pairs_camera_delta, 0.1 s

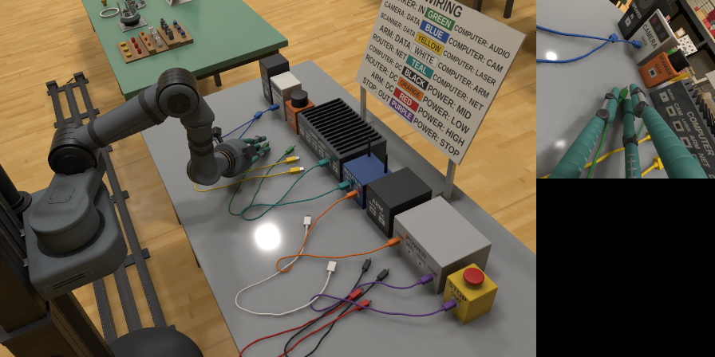R -19 -102 1518, 49 -27 83, 10 -93 -36, 24. Base. Camera 963, -12 -73 -67

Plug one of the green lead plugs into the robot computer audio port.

position x=+0 y=+0 z=+1 rotation rx=-0.1 ry=+0.1 rz=+0.0 grip=-18 | base forward=+0 left=+0 turn_left=+0.0
